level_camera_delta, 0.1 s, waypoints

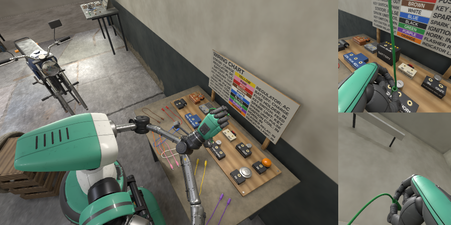R 184 511 480, 84 5 54, 16 -97 -16, 0, tips 18 35 106, 19 56 107, 6 45 63, -10 43 56, -22 42 51. L 178 858 566, 69 72 -9, -14 1 -99, 1, tips 18 -35 106, 19 -56 107, 7 -45 63, -10 -42 56, -22 -41 51. Base. Camera 984, -6 72 69, 100 8 0

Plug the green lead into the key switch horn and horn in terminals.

R523541465510499526500t501517492i504482486m500500500r500499500l500500500 L527522479501501500501t503482489i504516489m500501502r500500500l501500501 B501499500
